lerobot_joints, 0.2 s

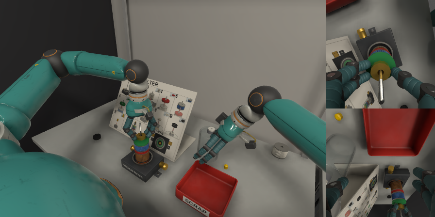R joints 87 79 -48 110 115 -76 -125, 468 -166 161, 3 50 -86, -100 5 0, 110, tips 0 -65 145, 12 62 147, -12 63 147. L joints 121 55 -77 112 -71 89 -128, 412 64 158, -1 0 -100, -86 51 1, 34, tips 0 26 146, 12 -25 147, -12 -25 147. Torso joints 428. Base. Camera 0 -261 563, 76 43 -50, 49 -87 0
{"right_j1.pos": 86.7, "right_j2.pos": 79.3, "right_j3.pos": -48.4, "right_j4.pos": 110.1, "right_j5.pos": 114.6, "right_j6.pos": -75.7, "right_j7.pos": -125.3, "right_grip.pos": 87, "right_thumb_x.pos": 0.0, "right_thumb_y.pos": -64.5, "right_thumb_z.pos": 145.2, "right_index_x.pos": 11.5, "right_index_y.pos": 62.4, "right_index_z.pos": 146.8, "right_middle_x.pos": -11.5, "right_middle_y.pos": 63.1, "right_middle_z.pos": 146.6, "left_j1.pos": 121.0, "left_j2.pos": 54.8, "left_j3.pos": -77.1, "left_j4.pos": 111.6, "left_j5.pos": -71.2, "left_j6.pos": 88.8, "left_j7.pos": -127.7, "left_grip.pos": 27, "left_thumb_x.pos": 0.0, "left_thumb_y.pos": 26.1, "left_thumb_z.pos": 145.9, "left_index_x.pos": 11.5, "left_index_y.pos": -24.8, "left_index_z.pos": 146.9, "left_middle_x.pos": -11.5, "left_middle_y.pos": -24.7, "left_middle_z.pos": 147.0, "t1.pos": 427.8, "forward.pos": 0.0, "left.pos": 0.0, "turn_left.pos": 0.0}

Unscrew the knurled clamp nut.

{"right_j1.pos": 86.7, "right_j2.pos": 79.3, "right_j3.pos": -48.4, "right_j4.pos": 110.1, "right_j5.pos": 114.6, "right_j6.pos": -75.7, "right_j7.pos": -125.3, "right_grip.pos": 88, "right_thumb_x.pos": 0.0, "right_thumb_y.pos": -65.2, "right_thumb_z.pos": 145.1, "right_index_x.pos": 11.5, "right_index_y.pos": 62.8, "right_index_z.pos": 146.7, "right_middle_x.pos": -11.5, "right_middle_y.pos": 63.4, "right_middle_z.pos": 146.5, "left_j1.pos": 121.1, "left_j2.pos": 54.8, "left_j3.pos": -77.2, "left_j4.pos": 111.6, "left_j5.pos": -71.2, "left_j6.pos": 88.8, "left_j7.pos": -127.2, "left_grip.pos": 19, "left_thumb_x.pos": 0.0, "left_thumb_y.pos": 20.1, "left_thumb_z.pos": 145.9, "left_index_x.pos": 11.5, "left_index_y.pos": -18.8, "left_index_z.pos": 146.9, "left_middle_x.pos": -11.5, "left_middle_y.pos": -18.7, "left_middle_z.pos": 147.0, "t1.pos": 427.8, "forward.pos": 0.0, "left.pos": -0.1, "turn_left.pos": 0.0}
